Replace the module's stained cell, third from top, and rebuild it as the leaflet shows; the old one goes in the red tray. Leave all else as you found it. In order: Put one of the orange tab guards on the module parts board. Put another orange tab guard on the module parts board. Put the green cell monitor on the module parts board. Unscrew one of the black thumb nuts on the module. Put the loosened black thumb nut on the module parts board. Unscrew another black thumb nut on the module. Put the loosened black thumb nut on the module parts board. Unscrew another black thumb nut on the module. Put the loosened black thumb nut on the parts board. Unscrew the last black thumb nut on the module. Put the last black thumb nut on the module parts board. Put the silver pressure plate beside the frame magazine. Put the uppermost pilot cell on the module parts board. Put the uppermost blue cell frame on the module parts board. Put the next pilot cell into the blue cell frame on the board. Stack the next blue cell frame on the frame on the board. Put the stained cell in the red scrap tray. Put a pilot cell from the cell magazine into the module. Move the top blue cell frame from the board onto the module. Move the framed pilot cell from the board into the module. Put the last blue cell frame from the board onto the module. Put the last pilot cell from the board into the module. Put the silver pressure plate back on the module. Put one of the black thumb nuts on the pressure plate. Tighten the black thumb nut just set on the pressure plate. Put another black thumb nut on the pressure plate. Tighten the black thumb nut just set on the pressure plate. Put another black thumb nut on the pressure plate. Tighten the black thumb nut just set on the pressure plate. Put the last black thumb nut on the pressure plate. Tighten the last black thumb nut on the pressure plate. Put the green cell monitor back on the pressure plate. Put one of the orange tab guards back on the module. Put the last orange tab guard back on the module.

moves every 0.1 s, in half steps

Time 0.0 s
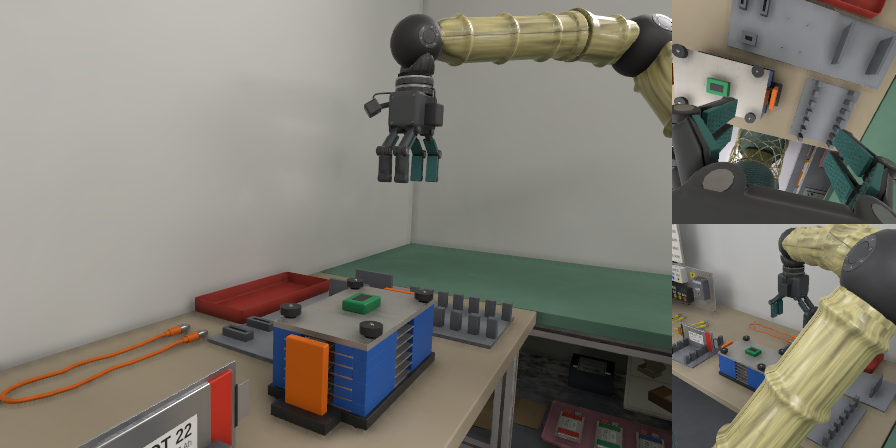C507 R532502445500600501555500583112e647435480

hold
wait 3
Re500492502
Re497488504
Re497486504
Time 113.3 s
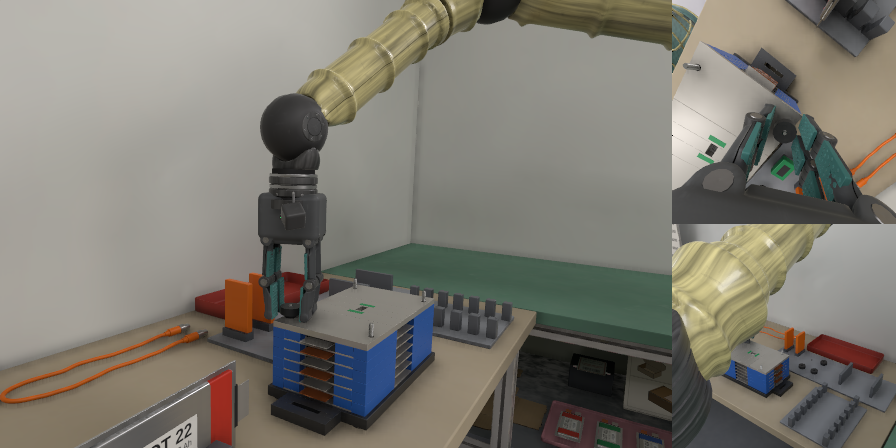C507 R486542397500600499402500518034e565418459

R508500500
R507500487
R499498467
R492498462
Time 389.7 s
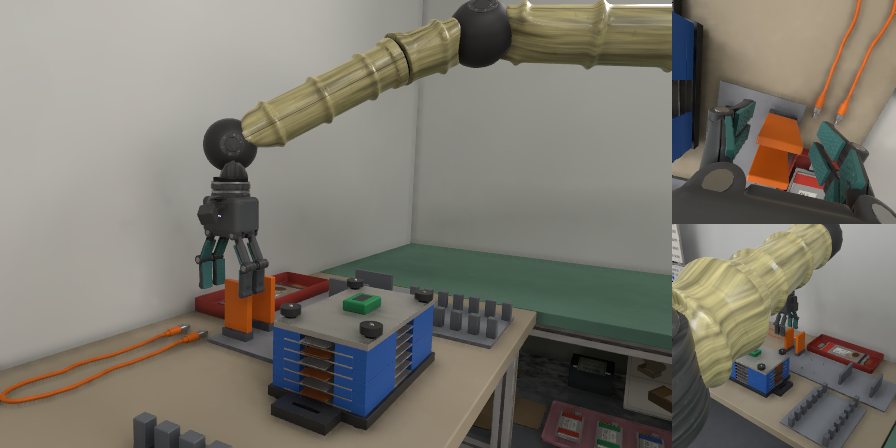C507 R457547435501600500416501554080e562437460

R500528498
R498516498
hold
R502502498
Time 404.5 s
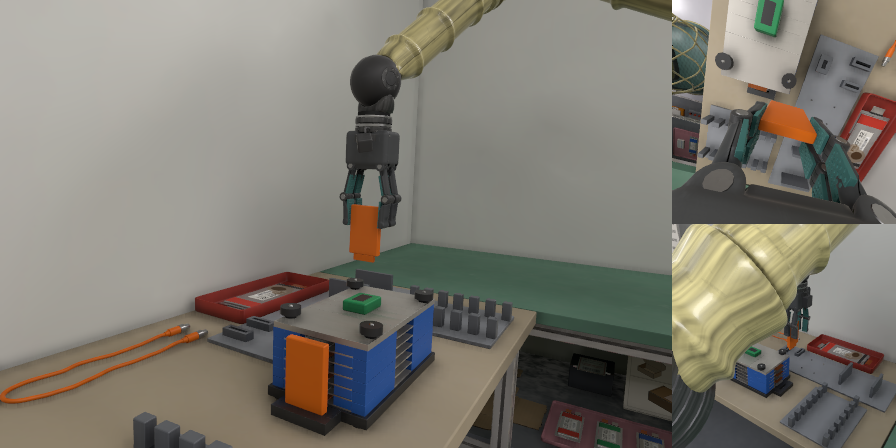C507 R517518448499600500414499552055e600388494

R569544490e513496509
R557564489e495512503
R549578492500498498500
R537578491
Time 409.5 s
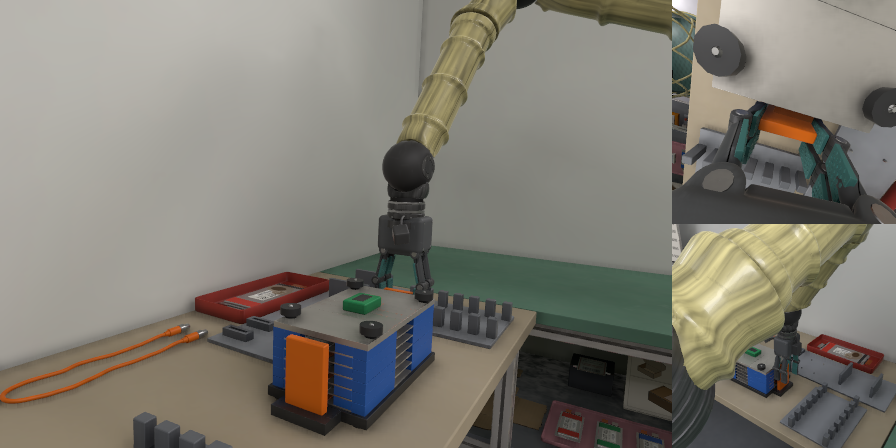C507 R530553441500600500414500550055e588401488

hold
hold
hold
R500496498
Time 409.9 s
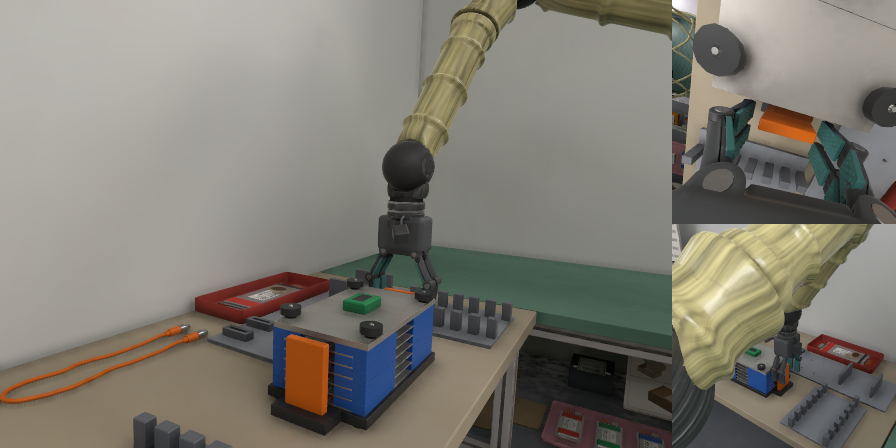C507 R530553441500600500414500550080e588401489

R500486498
R500474500
R500460500
R498448500
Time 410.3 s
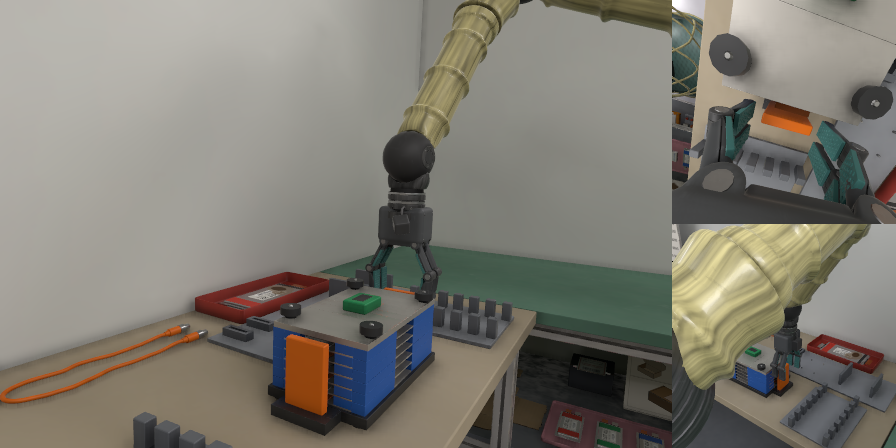C507 R530549441500600500414500550080e590398489

R500436498e530466512
R500430498e536464515
R500430500e534464513
R500434500e533468511
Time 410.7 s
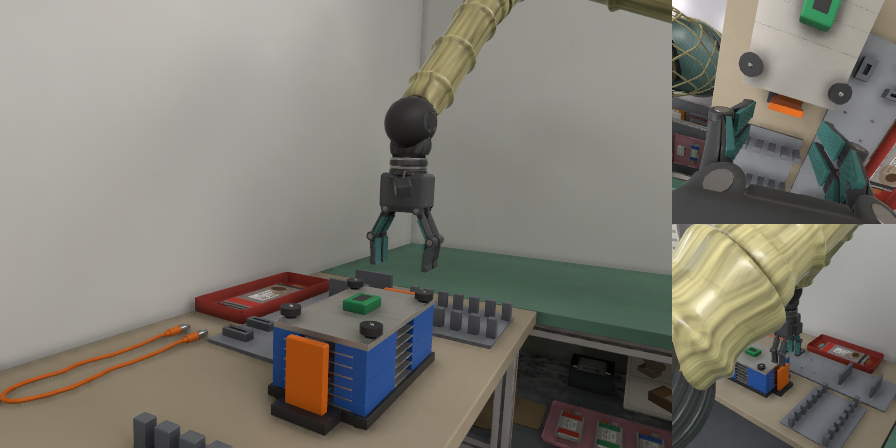C507 R530533441499600500414500550080e597389492

R498444498e527474508
R500458500500500498532
R498470500
R500484500
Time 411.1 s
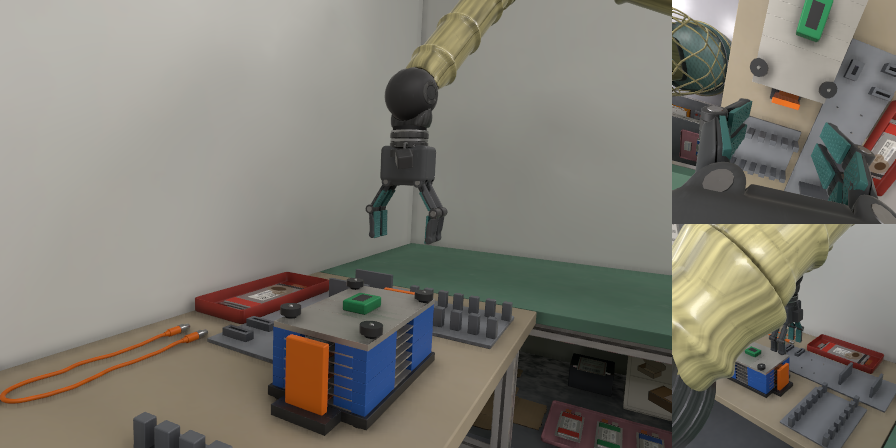C507 R530523441500600500414500550097e602385493

R498492500
hold
hold
hold
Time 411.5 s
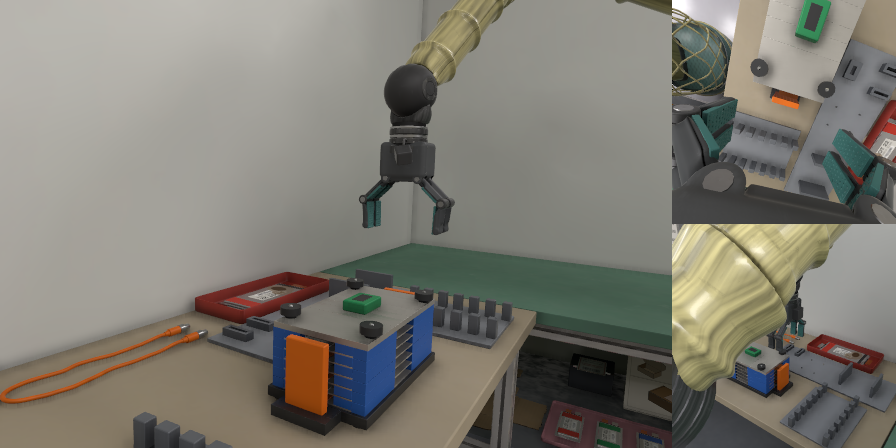C507 R529522441500600500414500550112e602384493

hold
hold
hold
hold
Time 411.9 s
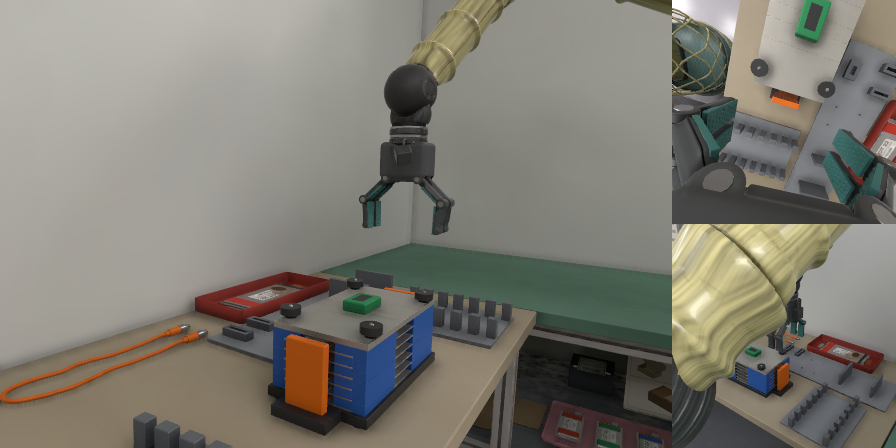C507 R529522441500600500414500550112e602384493

hold
hold
hold
hold
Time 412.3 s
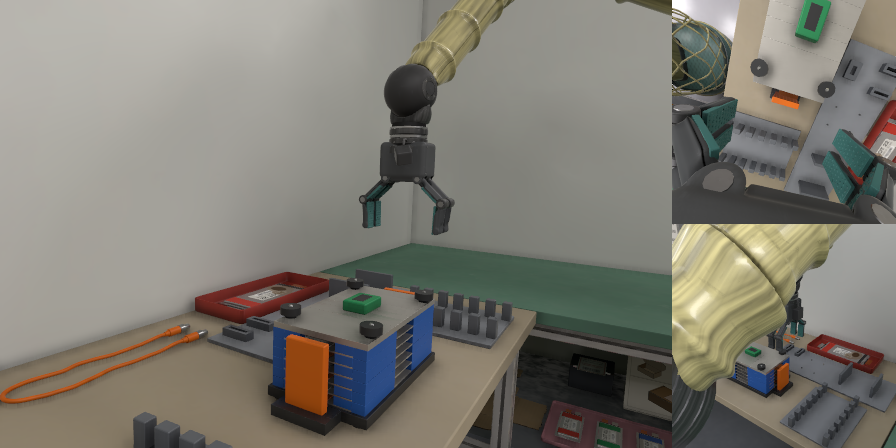C507 R529522441500600500414500550112e602384493

done
